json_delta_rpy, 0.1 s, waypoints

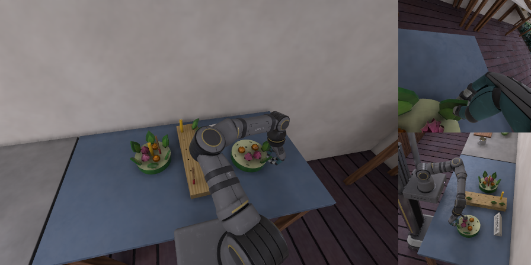R 373 -273 96, 31 16 -94, -83 -44 -35, 4, tips 12 28 105, 18 45 106, 3 46 105. Base. Camera 17 141 744, 66 -15 -74, -23 -97 0

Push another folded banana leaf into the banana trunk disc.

{"arm": {"position": {"x": -0.1, "y": 0.3, "z": 0.8}, "grip": 0.07, "thumb": {"thumb_x": 0.1, "thumb_y": -0.7, "thumb_z": -0.1}, "index": {"index_x": -0.2, "index_y": 0.7, "index_z": 0.0}, "middle": {"middle_x": 0.0, "middle_y": 1.0, "middle_z": 0.1}}, "base": {"forward": 0.8, "left": 0.0, "turn_left": 0.0}}
